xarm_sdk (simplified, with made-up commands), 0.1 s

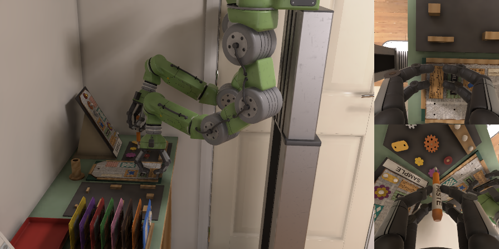R 459 -159 128, 30 30 -91, -70 71 0, 11, tips 18 -14 146, 18 14 147, -18 7 144, -18 -6 144. L 373 14 14, 0 31 -95, 100 0 0, 13, tips 18 17 129, 18 -12 128, -18 -20 131, -18 20 131. Base. Camera 214 1317 727, 3 -93 -37, -100 -4 2
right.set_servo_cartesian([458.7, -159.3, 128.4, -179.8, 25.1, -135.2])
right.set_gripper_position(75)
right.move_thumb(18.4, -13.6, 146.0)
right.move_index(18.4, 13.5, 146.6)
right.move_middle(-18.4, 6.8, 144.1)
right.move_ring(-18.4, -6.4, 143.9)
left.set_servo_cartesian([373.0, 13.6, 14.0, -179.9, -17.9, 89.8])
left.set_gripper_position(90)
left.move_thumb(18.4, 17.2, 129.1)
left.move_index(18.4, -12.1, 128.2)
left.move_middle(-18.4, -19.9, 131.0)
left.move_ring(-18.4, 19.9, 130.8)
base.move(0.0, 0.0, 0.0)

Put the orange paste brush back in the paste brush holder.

right.set_gripper_position(0)
right.move_thumb(18.4, -7.1, 143.5)
right.move_index(17.4, 4.0, 143.0)
right.move_middle(-18.4, 3.8, 143.0)
right.move_ring(-18.4, -3.3, 142.8)
left.set_servo_cartesian([371.4, 12.9, 12.5, -179.9, -17.9, 89.8])
left.set_gripper_position(115)
left.move_thumb(18.4, 19.7, 129.6)
left.move_index(18.4, -16.1, 129.2)
left.move_middle(-18.4, -16.4, 129.0)
left.move_ring(-18.4, 16.4, 128.8)
base.move(0.1, 0.0, 0.0)
